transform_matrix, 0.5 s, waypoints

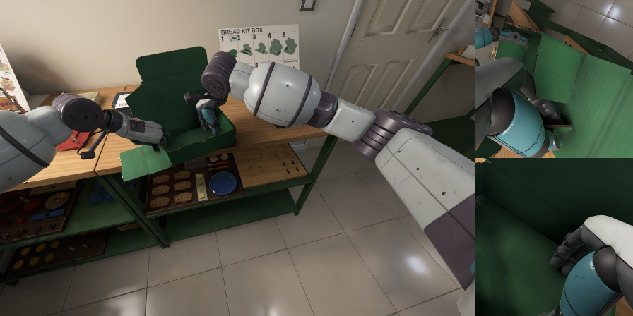R 786 -49 887, -14 -6 -99, 95 27 -16, 73, tips 21 11 153, 29 105 155, 6 103 155. L 777 154 874, 53 1 -85, 6 100 5, 0, tips 17 -46 153, 29 -61 151, 7 -67 154. Base. Camera 230 -19 1321, 67 -16 -73, -23 -97 0
right matrix: -0.274 0.951 -0.145 0.786 0.962 0.268 -0.060 -0.049 -0.018 -0.155 -0.988 0.887; gripper: 0.073; thumb: 0.021 0.011 0.153; index: 0.029 0.105 0.155; middle: 0.006 0.103 0.155
left matrix: -0.849 0.062 0.525 0.777 0.080 0.997 0.011 0.154 -0.523 0.052 -0.851 0.874; gripper: 0.000; thumb: 0.017 -0.046 0.153; index: 0.029 -0.061 0.151; middle: 0.007 -0.067 0.154
base: 0.000 0.000 0.000

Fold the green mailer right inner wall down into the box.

right matrix: -0.187 0.982 0.008 0.792 0.982 0.187 0.002 -0.042 0.000 0.009 -1.000 0.871; index: 0.029 0.104 0.155; middle: 0.006 0.106 0.154
left matrix: -0.854 0.065 0.516 0.778 0.087 0.996 0.018 0.156 -0.513 0.061 -0.856 0.858; thumb: 0.024 -0.074 0.142; index: 0.029 -0.052 0.148; middle: 0.007 -0.059 0.150
